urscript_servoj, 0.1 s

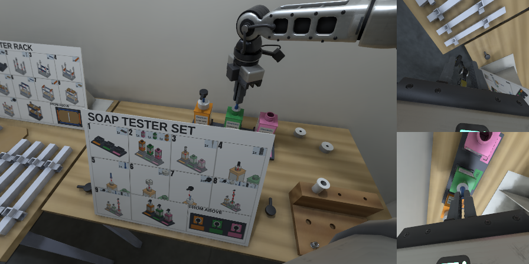R joints 100 46 -110 84 -81 78 -57, 506 -274 184, -1 0 -100, -100 -4 1, 7. L joints 104 69 -99 96 -85 93 -133, 438 381 253, 0 0 -100, 35 -94 0, 32. Torso joints 485. Base. Head -17 49. Camera 115 -23 535, 63 -20 -75, -30 -96 0
servoj([1.7472, 0.8072, -1.9249, 1.4717, -1.4182, 1.3632, -0.9884]) # right
rq_move(239) # right
servoj([1.8069, 1.1993, -1.7294, 1.6704, -1.4773, 1.6274, -2.3197]) # left
rq_move(182) # left
set_torso([0.485])
set_base([0.000, 0.000, 0.0000])
set_head([-0.3008, 0.8501])

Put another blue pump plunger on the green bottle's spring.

servoj([1.7397, 0.8070, -1.9268, 1.4716, -1.4230, 1.3542, -0.9870]) # right
rq_move(254) # right
set_base([0.000, 0.000, 0.0001])
